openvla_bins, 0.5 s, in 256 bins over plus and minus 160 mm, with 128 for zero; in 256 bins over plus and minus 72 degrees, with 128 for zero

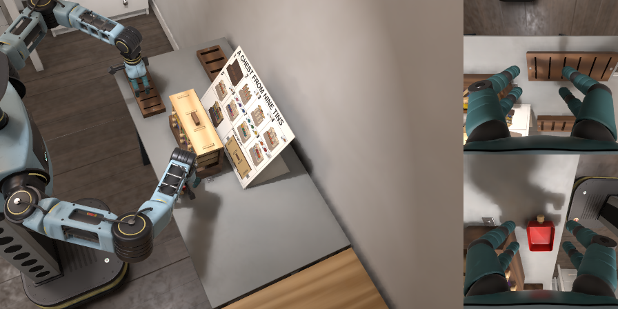R -173 104 1416, -14 39 91, -89 35 -28, 71, tips 19 -44 131, 19 43 131, -19 43 131, -19 -43 131. L -337 -252 1514, -4 50 87, -41 -80 44, 59, tips 19 38 131, 19 -38 131, -19 -38 131, -19 38 131. Base. Camera 1352, 8 -51 -86

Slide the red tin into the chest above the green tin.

128 129 128 128 128 128 163 128 128 128 128 128 128 128 128 128 128 128 128 126 125 130 128 128 128 135 128 128 128 128 128 128 128 128 128 128 128 128 128 128 128
